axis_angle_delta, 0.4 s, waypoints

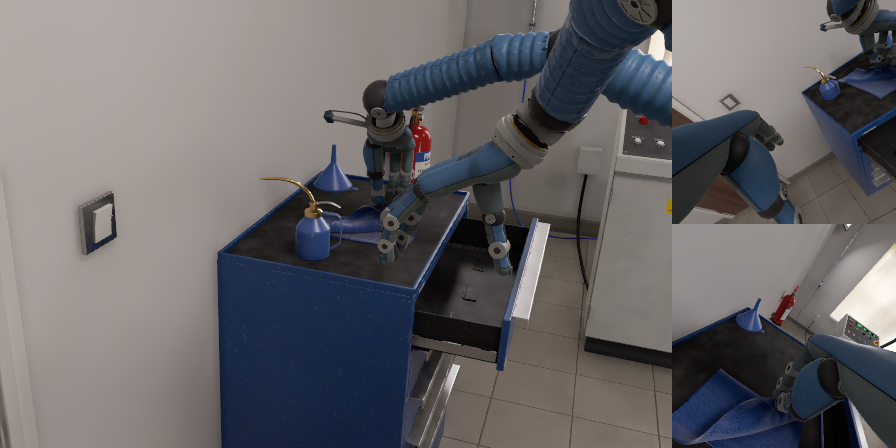R 856 -619 233, 0 -3 -100, 1 -100 3, 0, tips 26 65 198, 39 80 200, 6 82 200, -22 81 194. L 592 -100 338, 0 0 -100, -100 0 0, 154, tips 26 17 196, 37 -167 198, 7 -168 200, -22 -169 194. Camera 411 1042 840, 30 -88 -37, -94 -33 4

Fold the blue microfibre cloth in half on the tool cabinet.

right position: -0.7 1.4 -0.4; thumb: 0.4 3.2 -1.3; index: -0.3 -1.8 -0.8; middle: 0.2 -1.1 -0.6
left position: 0.0 0.0 0.0
